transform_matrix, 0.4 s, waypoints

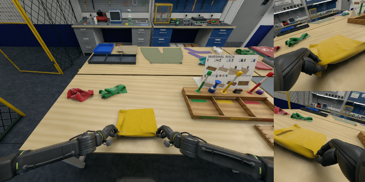R 363 -123 40, 1 46 -89, 100 -2 1, 0, tips 13 37 104, 18 46 105, 3 45 104, -11 40 102, -23 42 92. L 364 113 44, -1 -45 -89, -100 2 0, 0, tips 13 -36 105, 19 -43 106, 2 -42 105, -11 -39 103, -23 -40 92. Base. Head 0 45. Camera 133 0 636, 71 0 -71, 0 -100 0
right matrix: 0.011 1.000 0.012 0.363 0.886 -0.015 0.462 -0.123 0.463 0.005 -0.887 0.040; gripper: 0.000; thumb: 0.013 0.037 0.104; index: 0.018 0.046 0.105; middle: 0.003 0.045 0.104; ring: -0.011 0.040 0.102; little: -0.023 0.042 0.092
left matrix: -0.014 -1.000 -0.011 0.364 -0.895 0.018 -0.446 0.113 0.446 0.004 -0.895 0.044; gripper: 0.000; thumb: 0.013 -0.036 0.105; index: 0.019 -0.043 0.106; middle: 0.002 -0.042 0.105; ring: -0.011 -0.039 0.103; little: -0.023 -0.040 0.092
base: 0.000 0.000 0.000
head: -0.001 0.786

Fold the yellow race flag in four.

right matrix: 0.011 1.000 0.010 0.357 0.906 -0.015 0.423 -0.122 0.423 0.005 -0.906 0.028; thumb: 0.014 0.046 0.100; index: 0.017 0.039 0.103; middle: 0.004 0.044 0.104
left matrix: -0.013 -1.000 -0.013 0.351 -0.939 0.017 -0.343 0.116 0.343 0.008 -0.939 0.021; thumb: 0.014 -0.050 0.100; index: 0.017 -0.034 0.102; middle: 0.003 -0.038 0.103
